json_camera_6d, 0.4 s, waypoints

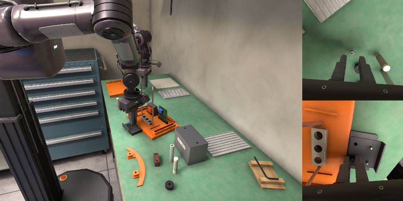R -82 94 848, -1 89 46, -65 35 -68, 10. L -38 -89 1129, -1 89 46, -35 43 -83, 24. Base. Camera 1329, 0 -89 -46
{"right": {"position": [-0.082, 0.094, 0.848], "rotation": [0.762, 0.302, -0.573, -0.647, 0.345, -0.680], "gripper": 0.010}, "left": {"position": [-0.038, -0.089, 1.129], "rotation": [0.938, 0.165, -0.305, -0.347, 0.433, -0.832], "gripper": 0.024}, "base": [0.000, 0.000, 0.000]}

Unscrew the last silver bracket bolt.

{"right": {"position": [-0.083, 0.095, 0.848], "rotation": [0.614, 0.368, -0.698, -0.789, 0.284, -0.545], "gripper": 0.024}, "left": {"position": [-0.038, -0.089, 1.129], "rotation": [0.938, 0.165, -0.305, -0.347, 0.433, -0.832], "gripper": 0.024}, "base": [0.000, 0.000, 0.000]}
